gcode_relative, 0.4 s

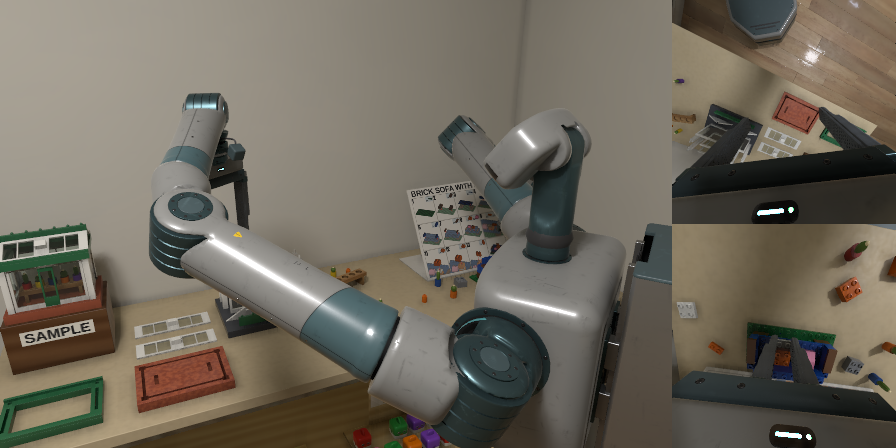R 285 -774 855, -1 0 -100, 55 84 0, 24. L 668 82 1164, 0 0 -100, 0 100 0, 128. Base. Camera -84 763 1561, 53 -77 -35, -83 -55 -2

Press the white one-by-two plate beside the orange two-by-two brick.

T1 G91 G1 X1.3 Y0.9 Z-2.3 A0.1 B-0.6 C0.5 S0.0
